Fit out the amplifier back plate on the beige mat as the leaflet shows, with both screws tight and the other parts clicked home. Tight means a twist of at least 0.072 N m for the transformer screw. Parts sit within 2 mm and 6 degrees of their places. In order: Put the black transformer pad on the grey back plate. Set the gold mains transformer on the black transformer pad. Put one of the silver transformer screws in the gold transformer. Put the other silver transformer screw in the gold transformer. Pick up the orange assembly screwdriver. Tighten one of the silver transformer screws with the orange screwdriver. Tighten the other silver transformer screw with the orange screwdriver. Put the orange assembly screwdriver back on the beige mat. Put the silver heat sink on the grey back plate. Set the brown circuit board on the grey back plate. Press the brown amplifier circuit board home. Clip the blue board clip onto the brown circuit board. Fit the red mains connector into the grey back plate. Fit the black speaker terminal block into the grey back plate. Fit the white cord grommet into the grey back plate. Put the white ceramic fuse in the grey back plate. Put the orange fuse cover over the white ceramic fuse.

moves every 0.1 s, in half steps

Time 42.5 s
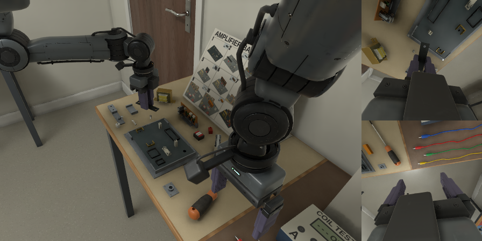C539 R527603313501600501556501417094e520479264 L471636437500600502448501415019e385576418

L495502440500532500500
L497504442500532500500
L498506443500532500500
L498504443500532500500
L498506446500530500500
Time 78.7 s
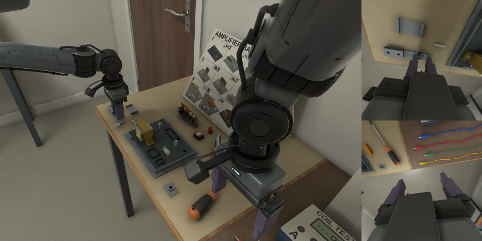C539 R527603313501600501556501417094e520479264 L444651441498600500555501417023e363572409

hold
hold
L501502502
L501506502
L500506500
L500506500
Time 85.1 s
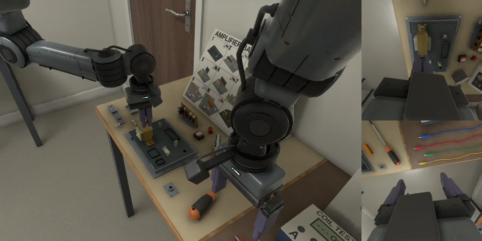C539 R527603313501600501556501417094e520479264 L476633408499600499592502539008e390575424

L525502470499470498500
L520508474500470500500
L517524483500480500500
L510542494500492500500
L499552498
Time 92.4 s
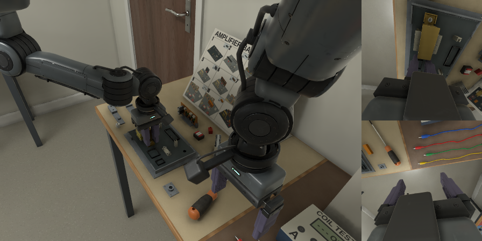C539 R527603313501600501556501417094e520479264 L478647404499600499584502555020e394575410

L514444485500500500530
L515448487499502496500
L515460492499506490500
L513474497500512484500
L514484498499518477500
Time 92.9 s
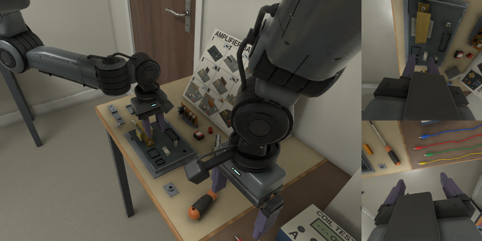C539 R527603313501600501556501417094e520479264 L483634401509600498587493549040e393575415

L511490498499520474500
L511490498498518473500
L514490498498518473500
L513488497500518473500
L513488497500518473500
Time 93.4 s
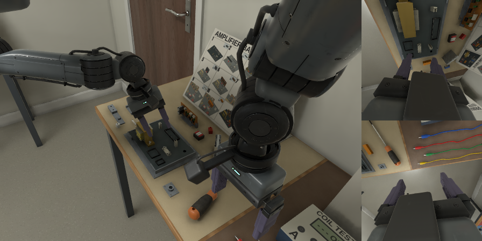C539 R527603313501600501556501417094e520479264 L486631400533594493590471533050e380573402

L511488498499518472500
L511486498499518472500e465480451
L513486499500518473500e472486474
L513486499499518474500e477492489
L511486498498520473500e482494489
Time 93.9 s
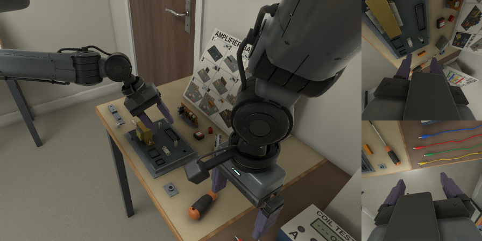C539 R527603313501600501556501417094e520479264 L489627400554583484584449517050e371569391

L510486499498520473500
L510486496498518473500
L511486498499518472500
L510486496500520473500
L510486496499520474500
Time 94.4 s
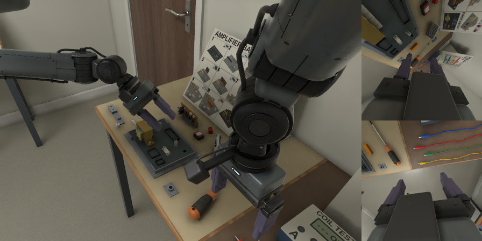C539 R527603313501600501556501417094e520479264 L492623399569567472570429503050e369569392

L510486496498520473500
L510484496498520473500
L509486498499518474500
L510486496499518474500
L509486495498520473500
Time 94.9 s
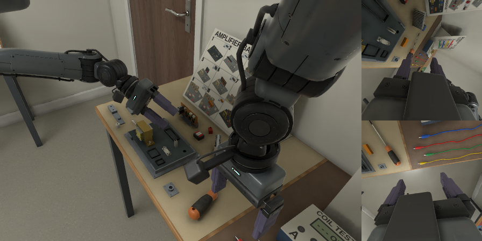C539 R527603313501600501556501417094e520479264 L494619398577547458549413494050e370572401

L507484496498520473500
L506484498499518474500
L506484498499518474500
L506484498499518474500
L504488499499516477500
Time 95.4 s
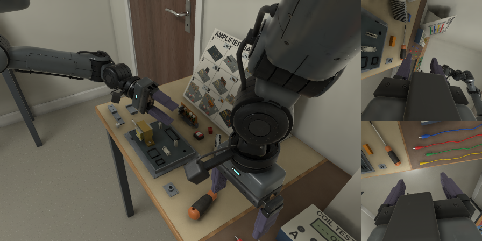C539 R527603313501600501556501417094e520479264 L496615397578527444525404488050e374574411

L503492497498512483500
hold
L502498499500502497500
hold
hold
hold
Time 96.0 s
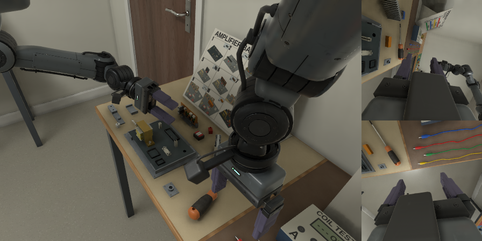C539 R527603313501600501556501417094e520479264 L496614397577522440518402487050e377575415

R501500502
R505502503503498497500
R512502508506498495500
R516504512508498493500
R522506516509494489500e486524481
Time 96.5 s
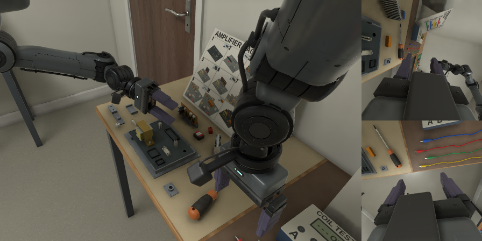C539 R529603314504600504557502418094e519480262 L496614397577522440518403488050e377575415

R529506517511494485500e476530470
R533504519512494484500e472530468
R540504521513494481500e471538467
R545504521511494477500e467544468
R548504519510494475500e463550466
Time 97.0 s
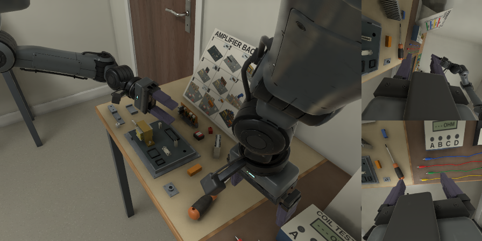C539 R538605319518597516562501421094e511490254 L496614397577522440518403488050e377575415

R551502516509496474500e457558466
R553500512507498472500e451564468
R556500509505498469500e448570474
R554502504502500469500e445574479
R550504496498504470500e444576485
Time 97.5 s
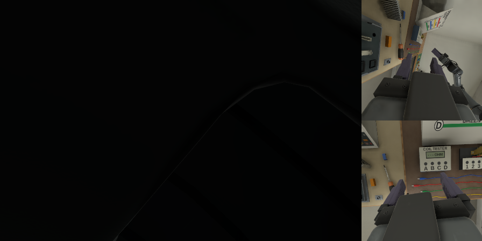C539 R555605323545586523563488423094e498508246 L496614397577522440518403488050e377575415

R545504490493508474500e442584495
R538508485489508478500e440588502
R530514482486510481500e438588512
R518520479485512486500e438588520
R507526481483512493500e439586530
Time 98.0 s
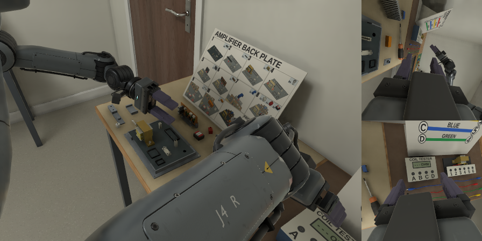C539 R564607319561578511553469421094e482532248 L496614397577522440518403488050e377575415

R495532483480512499500e441584539
R484536490481512506500e443582547
R472542495482512510500e447578555
R464544505485508516500e449570560
R454548514487506522500e453564565
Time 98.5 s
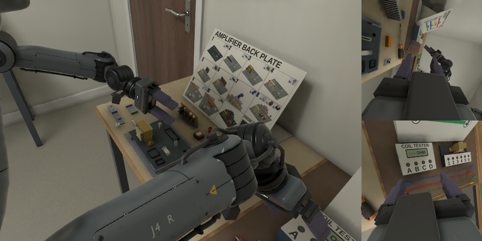C539 R558619316556582490547458422094e465554262 L496614397577522441518403488050e377575415

R448546522488504526500e457558569
R441544533491500529500e461552571
R439542543495498531500e465544573
R437538550498496531500e468538573
R437532555502494530500e470532569
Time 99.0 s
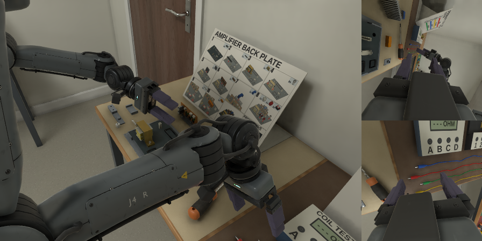C539 R544630325534593484556466425094e454568282 L496614397577522441518403488050e377575415

R437524558504492529500e473526566
R441518557505490527500
R444516560507490526500
R451510553507492523500
R459504547507492520500
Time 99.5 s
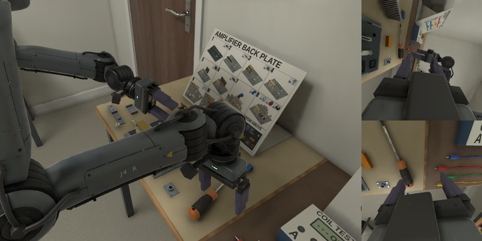C539 R527636341509599491569487429094e447573299 L496614397577522441518403488050e377575415

R465504542506492516500
R471502534506494513500e494504527
R479500524505496509500
R488500516502498506500
hold
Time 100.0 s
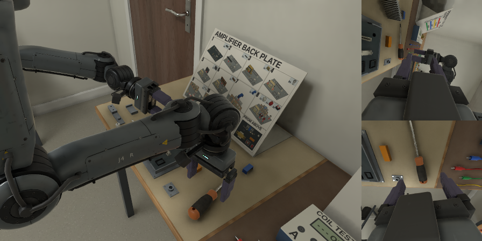C539 R519636351496600496574500433094e445574306 L496614397577522441518403488050e377575415

hold
R500500500
hold
R500500500500500500460
R502508499500500500460
R499518498500500500460
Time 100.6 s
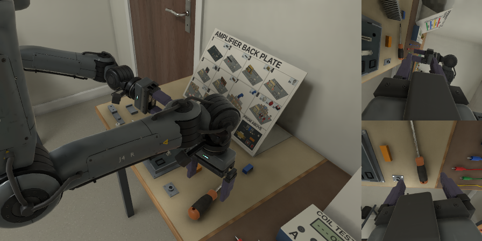C539 R519637351496600496574500433094e446574307 L496614397577522440518403488050e377575415

R497528500
R499536498
R500540500
R497542500
R497542497
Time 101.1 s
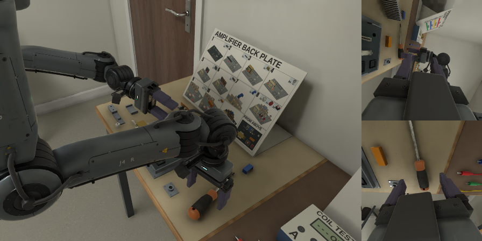C539 R519647351496600496574500433083e445575310 L496614397577522441518403487050e377575415

R497542497502498499467
R497534497
R499526498500500500500
R502514499
R500504500
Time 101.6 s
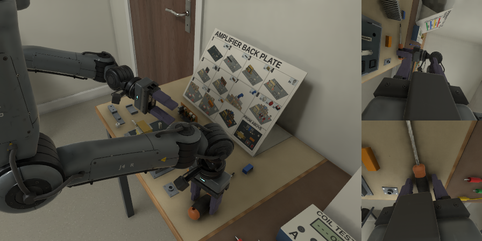C539 R518655350496600497575501433050e445575312 L496614397577522441518403488050e377575415

hold
hold
hold
hold
R500500500500500500492
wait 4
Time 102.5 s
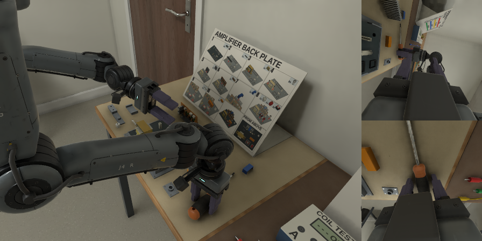C539 R518656350496600497575500433043e444575312 L496614397577522440518403488050e377575415

R500500500500500500492
hold
R500500500500500500492
hold
hold
hold
R500500500500500500492
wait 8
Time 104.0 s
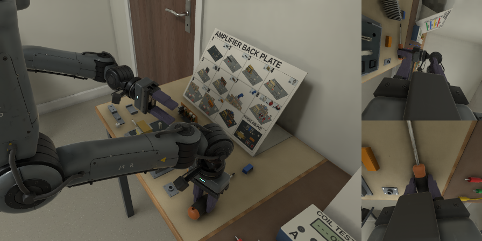C539 R518656350496600497575501433033e444575312 L496614397577522440518403488050e377575415

R501484502
R503466500
R503450500
R500440503
R498440507500502500500
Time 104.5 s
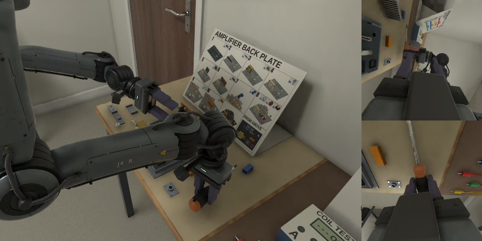C539 R518645350497600497575500433033e444575309 L496614397577522440518403488050e377575415

R502446511498506501500
R503460513500518503500
R503476516501528504500
R500486516501532504500
R500488516500532503500
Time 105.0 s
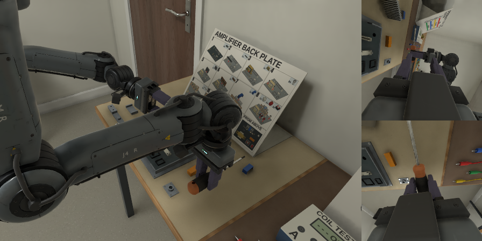C539 R518636354493600498560502420033e447575309 L496614397577522441518403488050e377575415

R500488516500532503500
R499488517500532503500
R500488521500532503500
R503488521498532504500
R504488520498532504500
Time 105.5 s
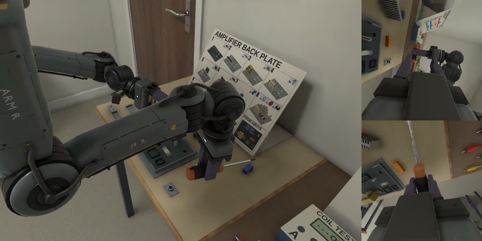C539 R518632359490599499533503406033e451575312 L496614397577522441518403488050e377575415

R502486520500532503500
R500488521501532504500
R500490521501532504500
R503492521500532503500
R503492521500532503500
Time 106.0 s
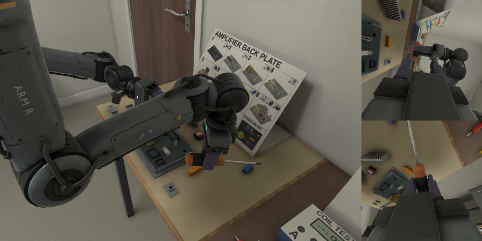C539 R518629365487599503502503400033e454576316 L496614397577522441518403488050e377575415

R503492521500532503500
R503490521500532503500
R503490521500532503500
R502490520500532503500
R502490520500532503500
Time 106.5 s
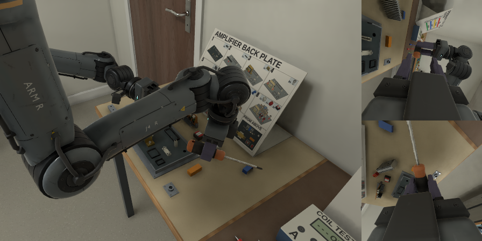C539 R518627371485599507470503405033e457576319 L496614397577522441518403488050e377575415

R502490520500532503500
R502490520498532504500
R500490521498532504500
R494488527500526503500
R484488530501520502500
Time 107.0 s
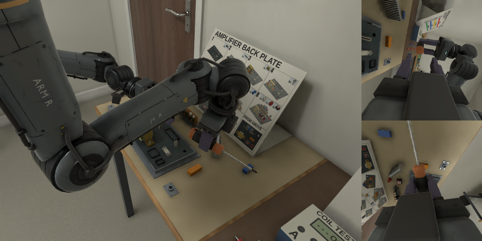C539 R518624377485598511445501416033e459575322 L496614397577522441518403488050e377575415

R477490528
R476494521500502500500e505500496
R486496512
hold
hold
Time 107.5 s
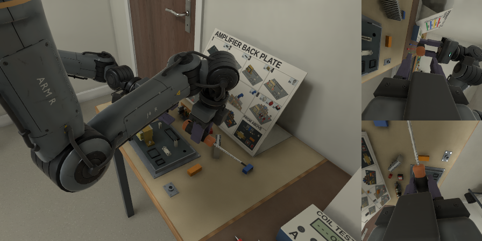C539 R513622383485598512440501420033e459575322 L496614397577522440518403488050e377575415

R500500500
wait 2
L509504492
L519508486
L531508478
L539510474
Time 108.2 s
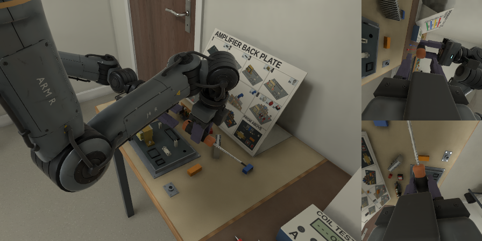C539 R513622383485598512440501420033e459575322 L500615394577522440518402488050e380575414

L540510473
L539508474
L531508478
L524506485
L512504492
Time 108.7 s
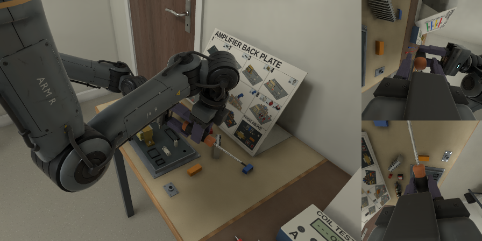C539 R513622383485598512440501420033e459575322 L510618388577522440518402488050e389575413

hold
hold
hold
L502502499
L503502497
L506502495
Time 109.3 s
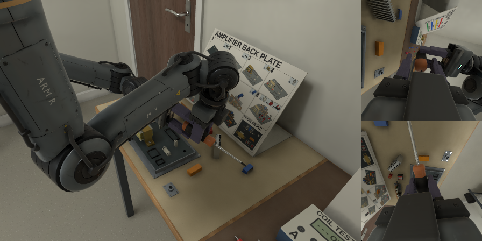C539 R513622383485598512440501420033e459575322 L510618387577522440519403488050e390575413

L506504495
L505504496
hold
hold
hold
L497500497
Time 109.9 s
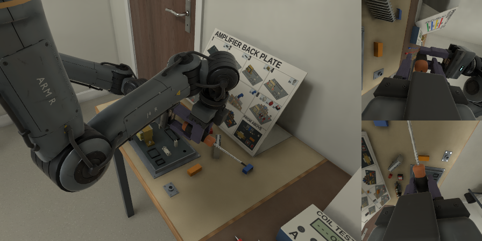C539 R513622383485598512440501420033e459575322 L511619386577522441518403488050e391575413

L497500497500500500460
L499500498500500500460
L500500500500500500460
hold
L500500500500500500465
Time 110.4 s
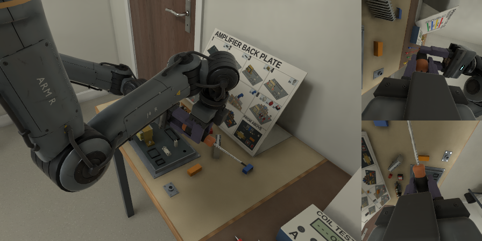C539 R513622383485598512440501420033e459575322 L511619386577522441518403488029e390575412

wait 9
R500500500500500500519
hold
hold
hold
hold
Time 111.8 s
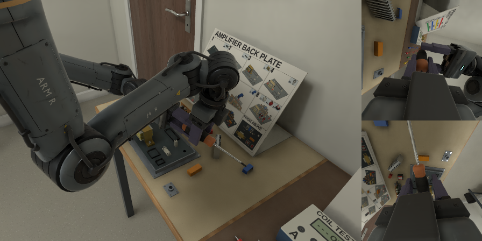C539 R513622383485598512440501420052e459575322 L511619386577522441519403487028e390575412

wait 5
R500496500 L500496500
R500482500e500482500 L500482500e502482499
R500466500e498464501 L500466500e502464499
R501454502e500456500 L502454499e500456500
R500452500e503458497 L500450500e497458500
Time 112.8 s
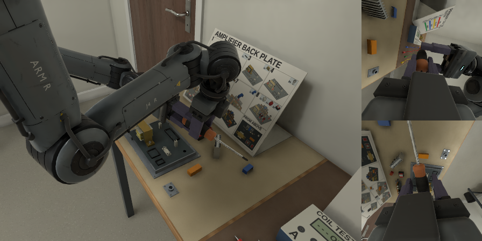C539 R513615383485598512440501420052e460569321 L511612386577522441519403487028e390569412

R502454499e503458497 L500452500e499458498
R500464500e497460503 L500464500e503458500
R500478500e494468505 L500480500e505468503
hold
hold
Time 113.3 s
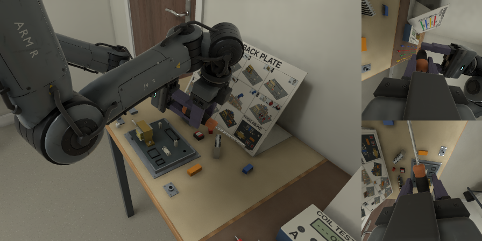C539 R513607383485598512440501420052e459560322 L511604386577522441519403487028e391560412

hold
hold
hold
R505488496
R511476491 L498498501
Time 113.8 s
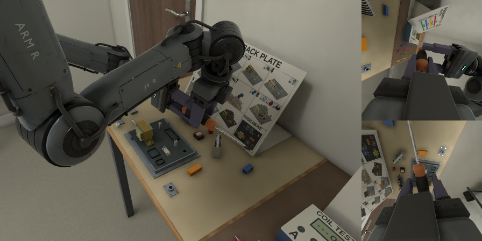C539 R514606382485598512440501420052e460560321 L511604386577522441519403487028e391560412

R519466486 L487498509
R521464482499500498500 L473500518
R527476471495500494500 L463502530
R534492460492500491500 L458502534501500502500
R534502454491500489500 L464494529512498505500
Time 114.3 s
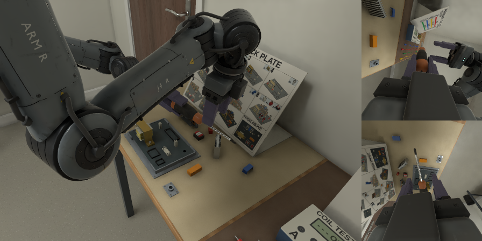C539 R521600374491599508440501420052e466560314 L502604393577525441520403485028e384560414

R534508451491500489500 L472484519522494507500
R536508450492502488500 L478480517526492509500
R536508456492500488500 L482482516526492509500
R531504465492500491500 L483484515526492509500
R523502475493500492500 L484486512526492509500
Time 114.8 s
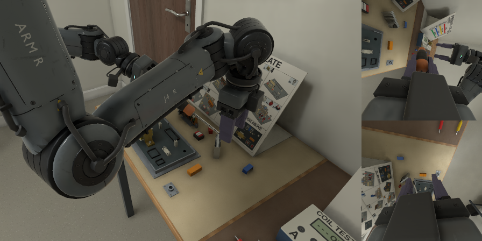C539 R530602362500600500440500420052e469559307 L496599397578545456530412463028e371558409

R512502487 L484488509526492509500
L485490508526492509500
L485490508526492509500
L487492506526492509500
L488494505528492510500
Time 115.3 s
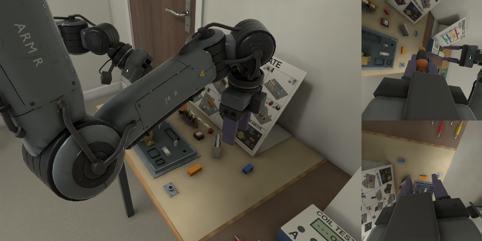C539 R531602361501600499440500420052e469559306 L492597399575561476541427445028e363555402

L487494503526492512500
L487494503522494513500
L487494506519498515500
L488492508514504522500
L488490508510508526500
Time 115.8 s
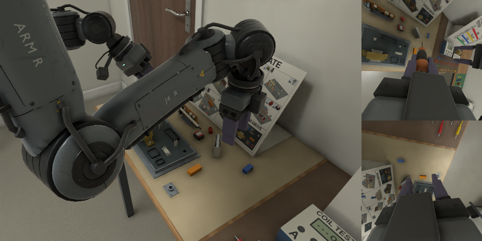C539 R531602361501600499440500420052e469559306 L489595400563577489553447434028e362554400

L490492506508508527500
L490496506508508527500
L491498505508508527500
L491498505508508527500
L493500504508508527500
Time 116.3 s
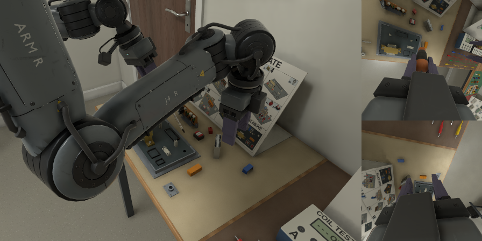C539 R531602361501600499440500420052e469559306 L486594402543590491558465427028e373559412

L493504501508508527500
L494506500508508527500
L494506500508508527500
L494508500507508526500
L493510498507508526500
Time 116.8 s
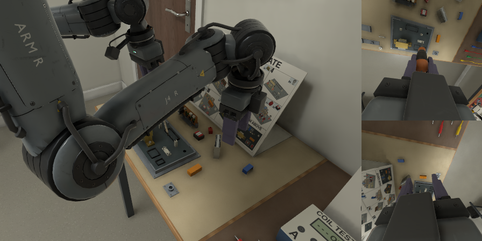C539 R531602361501600499440500420052e469559306 L484596402517598496559487420028e387561422

L495514497507508529500
L496516501507508526500
L481524509506506516500
L466532516502502506500
L468532518
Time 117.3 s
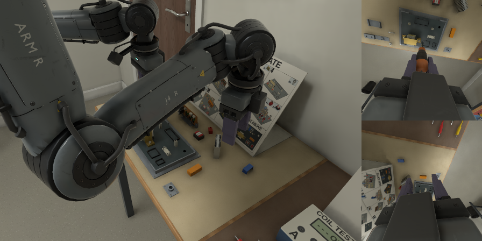C539 R531602361501600499440500420052e469559306 L479604404498600501555501417028e392560423

L479524516
L492514509
L497504503501500502500
L500500500
hold
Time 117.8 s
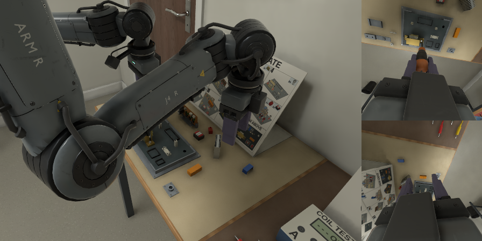C539 R531602361501600499440500420052e469559306 L477606405498600501555502417028e389560423

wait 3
L500500503
L498502504
hold
hold
L498500501
